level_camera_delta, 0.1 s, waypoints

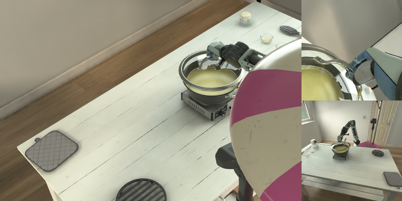R 159 1221 1541, -16 90 41, -48 -44 76, 0, tips 14 35 102, 18 46 105, 3 44 104, -11 48 101, -23 41 90. Camera 1486, -6 69 73, 100 8 0

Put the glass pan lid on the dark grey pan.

R501501501500500500500t502521490i499480490m500497498r501495498l502499500
